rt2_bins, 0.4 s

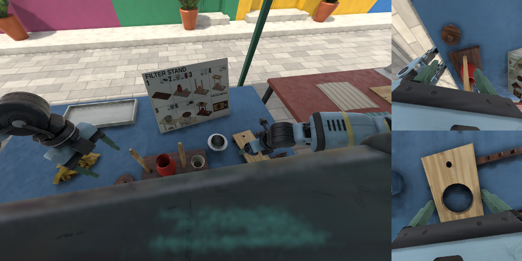R 360 -325 27, 25 5 -97, 17 -99 0, 110. L 326 248 201, -13 -24 -96, 87 -50 1, 85. Base. Camera 125 -12 597, 56 -9 -83, -16 -99 0

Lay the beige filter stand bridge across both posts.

0 127 128 128 128 128 128 49 128 128 128 128 128 128 59 128 128 128
